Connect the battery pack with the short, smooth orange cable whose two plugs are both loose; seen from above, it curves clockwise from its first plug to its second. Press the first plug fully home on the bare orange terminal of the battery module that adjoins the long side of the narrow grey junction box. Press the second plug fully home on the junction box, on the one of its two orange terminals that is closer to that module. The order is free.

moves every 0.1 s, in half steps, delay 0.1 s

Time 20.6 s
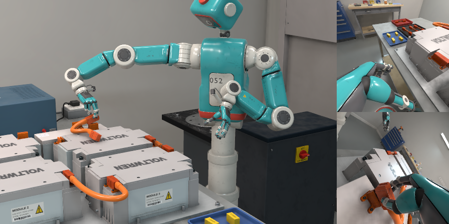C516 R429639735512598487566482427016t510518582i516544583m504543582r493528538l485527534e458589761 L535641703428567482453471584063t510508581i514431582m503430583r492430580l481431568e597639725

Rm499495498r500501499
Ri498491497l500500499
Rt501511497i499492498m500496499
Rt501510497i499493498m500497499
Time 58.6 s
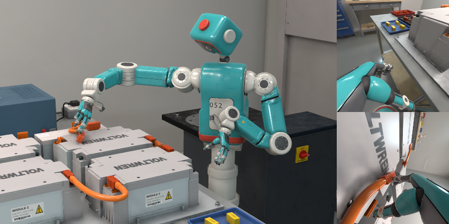C516 R420640702442579482536505407061t510497582i515569582m504566583r494527542l486526538e458608770 L535665703428567483453471583063t510508581i514431582m503430583r492430580l481431568e596662725

R481500512504498503500i501493501r500500501l500500501
R486500512i501493500
Ri502495500
Ri501501499r500499501
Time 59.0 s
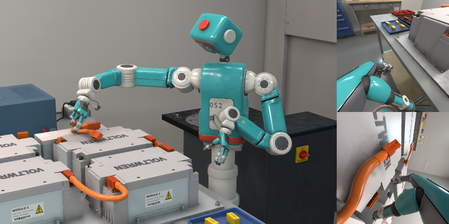C516 R416640704441579483537507407059t510496582i516562584m504567583r494527543l486526539e458609769 L534665702428567483453471583063t510508581i514431582m503430583r492430580l481431568e596662725

Ri500505499
hold
R505498504
hold
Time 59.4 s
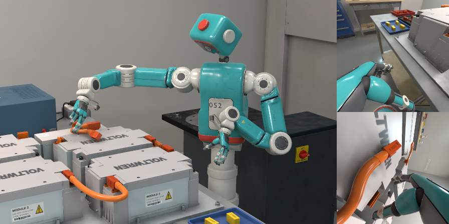C516 R416640704441579483537507407061t510496582i516566583m504567583r494526544l486526539e458609769 L535665702428567483453471583063t510508581i514431582m503430583r492430580l481431568e597662725

R504496503
R512488501495502498500
R521480498488506495500
R540474495485510492500
R554476492482512491500
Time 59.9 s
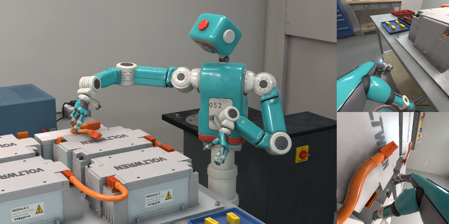C516 R417638703442579481535503406061t510496582i516566583m504567583r494526544l486526539e458607771 L534665702428567483453471583063t510508581i514431582m503430583r492430580l481431568e597662725

R570486491482512491500
R576496490483510493500
R574502491485508492500
R562510490489506492500
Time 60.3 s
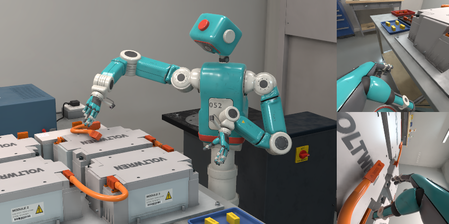C516 R430635701444580476527490404061t510496582i516566583m504567583r494526544l486526539e461596775 L534665703428567483453471583063t510508581i514431582m503430583r492430580l481431568e597662725

R537518494493504495500
R517526498
R505530502
R503528501
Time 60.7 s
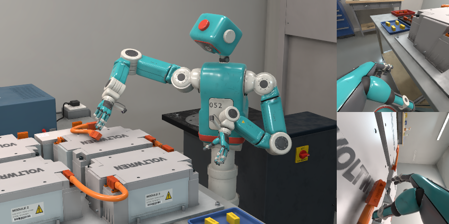C516 R438639699446580473524484404061t510496582i516566583m504567583r494526544l486526539e461597776 L534665702428567483453471583063t510508581i514431582m503430583r492430580l481431568e596662725

R501522502
R501514502
hold
R504502503
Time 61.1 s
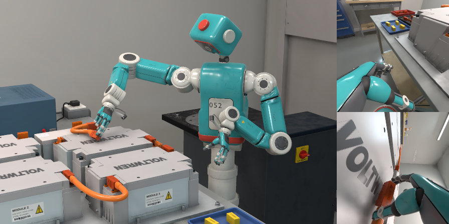C516 R438644699446580473524484404061t510496582i516566583m504567583r494526544l486526539e460601775 L534665702428567483453471583063t510508581i514431582m503430583r492430580l481431568e597662725

R504500503
hold
hold
R501498502
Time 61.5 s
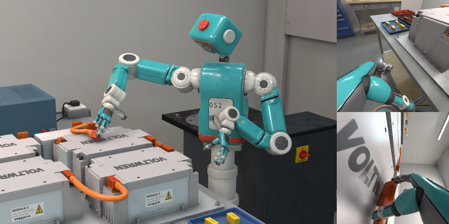C516 R438644699446580473524484404061t510496582i516566583m504567583r494526544l486526539e460601775 L534665702428567483453471583063t510508581i514431582m503430583r492430580l481431568e597662725

R498498501
R494500501
R489500501503500501500
R485498501507500501500
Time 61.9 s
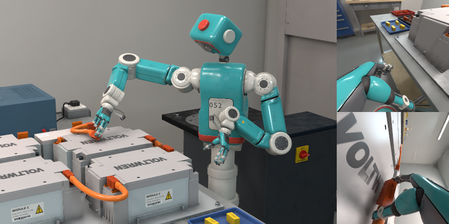C516 R436644699446580474524484404061t510496582i516566583m504567583r494526544l486526539e460601775 L534665702428567483453471583063t510508581i514431582m503430583r492430580l481431568e597662725

R482496500510500502500
R480496501510500502500e498492483
R479496502508498503500
R479496502508498503500t496497499
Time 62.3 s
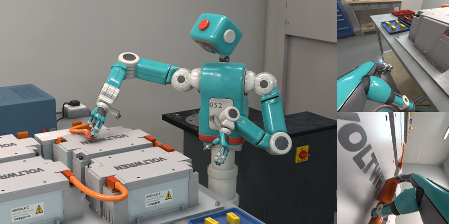C516 R432644698446581479524491403060t514498583i516568582m504567583r494526544l486526539e460600772 L535665702428567483453471583063t510508581i514431582m503430583r492430580l481431568e596662725

R477496503508500503500t494496499i500498501
R476498501508500503500t492495498i499497501
R475498500508500503500t489494498i499496502m501498500
R477498499t487493498i500494502m501497500e493528483
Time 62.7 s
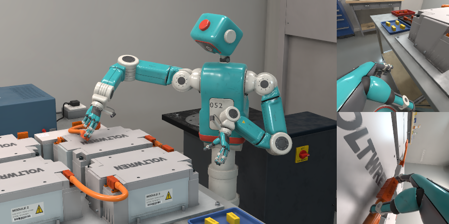C516 R428643698445582483524496403060t518499583i515570582m503568583r494526544l486526539e459602770 L535665702428567483453471583063t510508581i514431582m503430583r492430580l481431568e596662725

R475498500504502503500t485493497
R477498503503502501500t484493497i501493502m501496500
R480498506t482493497i501493502
R490498507501500502500t480493496i500496501
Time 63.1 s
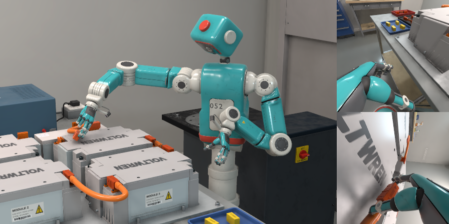C516 R423643696445582486522499402059t517498583i516565583m504569582r494526544l486526539e458606767 L535665702428567483453471583063t510508581i514431582m503430583r492430580l481431568e596663725

R497498506t481492495i500501499
Ri500503499m500501500
Rt489492495
R501500506t491492495
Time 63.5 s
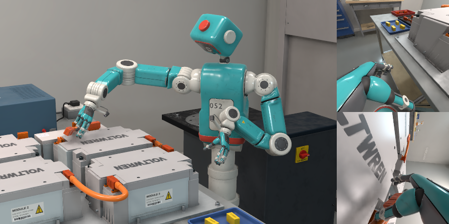C516 R422643696444582487522499402059t506496582i516565583m504565583r494526544l486526539e458605766 L535665703428567483453471583063t510508581i514431582m503430583r492430580l481431568e596663725

Rt493493496i500501500
Rt495493496
Rt495494497
Rt496494497
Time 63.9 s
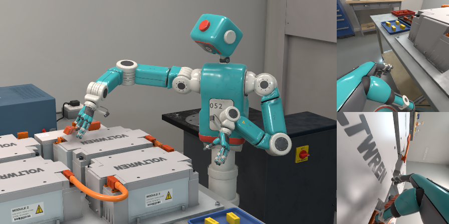C516 R422643696444582487522499402061t505495581i516567583m504566583r494526544l486526539e458605766 L535665702428567483453471583063t510508581i514431582m503430583r492430580l481431568e596663725

Rt496494497
Rt496493497
hold
hold
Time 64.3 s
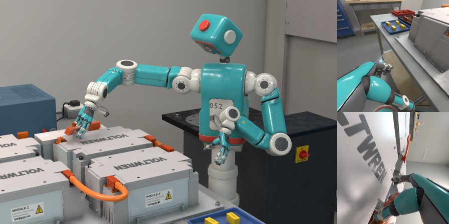C516 R422643696444582487522499402061t508496581i516567583m504566583r494526544l486526539e458605766 L535665702428567483453471583063t510508581i514431582m503430583r492430580l481431568e596663725

R504498503
R509500500498500501500t495493497
R519500497496500500500t496493497
R525500496495500498500t497494497
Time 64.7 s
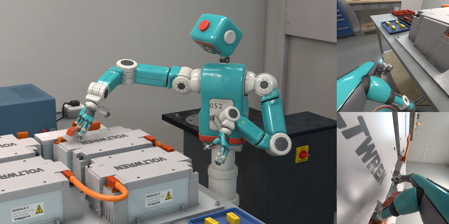C516 R423643695444582486522498402062t509494581i516567583m504566583r494526544l486526539e458605766 L535665702428567483453471583063t510508581i514431582m503430583r492430580l481431568e596663725

R530502502492496497500t498495498e500510513
R536502508490494498500t499497498
R539502514488494499500t496498499
R539502518490496498500t495500499
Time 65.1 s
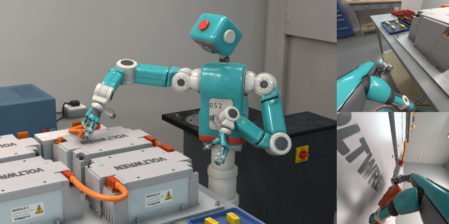C516 R429644695445581480523492403063t513491580i516567583m504566583r494526544l486526539e458605768 L534665703428567483453471583063t510508581i514431582m503430583r492430580l481431568e596662725

R537502519490498498500t494501500
R537500519490500498500t496501500
R531500516492500497500t497502500
R522500511495500498500t497503500
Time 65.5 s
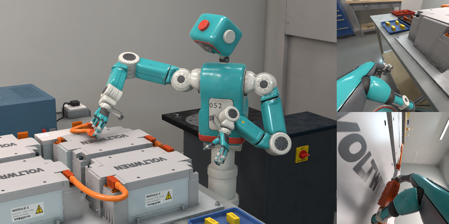C516 R436644698446580474524485404063t509492580i516567583m504566583r494526544l486526539e460600773 L534665702428567483453471583063t510508581i514431582m503430583r492430580l481431568e596662725

R514500506t500503502
Rt501502502
hold
Rt502501501
